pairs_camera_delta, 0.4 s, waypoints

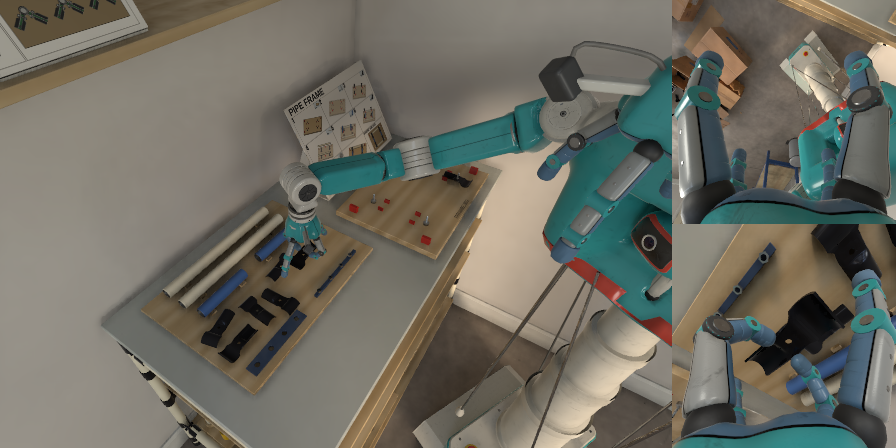R -75 70 968, -1 72 70, -83 -39 39, 25, tips 0 -19 111, 78 0 121, 0 19 111, -82 0 119. L 236 -7 328, 0 71 70, -51 -60 62, 126, tips 0 73 123, 73 0 123, 0 -73 123, -73 0 123. Base. Camera 1616, 0 -72 -70

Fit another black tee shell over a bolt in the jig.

R: position x=+13 y=-9 z=+0 rotation rx=-0.2 ry=+0.0 rz=-0.4 grip=-14 thumb thumb_x=+0 thumb_y=+8 thumb_z=-5 index index_x=-1 index_y=+0 index_z=+0 middle middle_x=+0 middle_y=-13 middle_z=-8 ring ring_x=+3 ring_y=+0 ring_z=+1 | L: position x=+0 y=+0 z=+0 rotation rx=+0.0 ry=-0.2 rz=+0.2 | base forward=-1 left=+0 turn_left=+0.0
